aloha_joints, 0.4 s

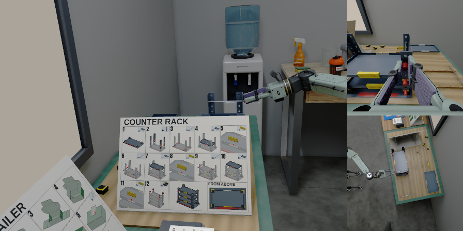R joints -37 105 91 101 148 64 -85, 954 -120 215, 95 1 -30, 1 -100 0, 13. Torso joints 616. Base. Camera 997 1216 627, 20 -92 -33, -98 -18 -7
[-0.646, 1.826, 1.593, 1.754, 2.585, 1.109, -1.487, 0.11, 0.616, 0.000, 0.000, 0.000]

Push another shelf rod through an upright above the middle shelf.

[-0.646, 1.825, 1.593, 1.754, 2.586, 1.109, -1.487, 0.23, 0.616, 0.000, 0.000, 0.000]
